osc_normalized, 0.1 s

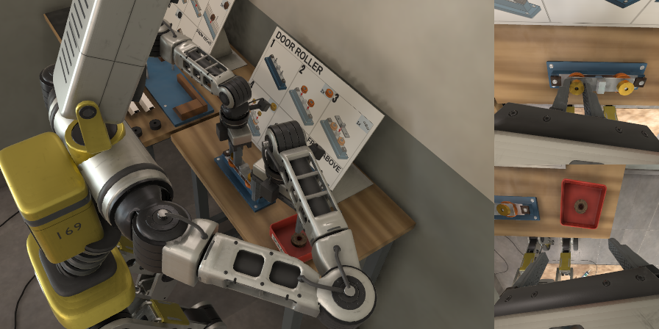R 315 -193 162, -1 0 -100, 22 -98 0, 110. L 378 68 64, 0 0 -100, -24 -97 0, 24. Base. Camera -83 -646 970, 38 55 -74, 83 -56 1

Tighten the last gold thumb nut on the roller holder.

[0.000, 0.000, 0.000, 0.000, 0.000, 0.000, -1.00, 0.000, 0.001, 0.006, 0.000, 0.000, 0.000, 0.65, 0.000, 0.000, 0.000]
